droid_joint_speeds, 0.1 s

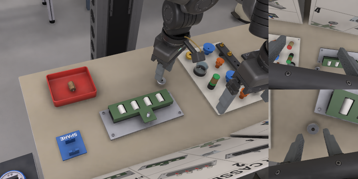R joints 77 2 -113 95 -68 -15 -30, 414 -30 54, 0 0 -100, 54 -84 0, 42. L joints 46 -15 -17 64 7 -112 16, 631 44 178, 0 0 -100, 0 -100 0, 110. Torso joints 892. Camera 856 -351 635, -54 29 -79, 33 94 12

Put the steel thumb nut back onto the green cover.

[-0.13, -0.01, -0.08, -0.20, 0.13, -0.06, -0.19, 0.62, 0.01, 0.00, 0.00, -0.02, 0.00, 0.01, 0.00, 0.00, -0.001]
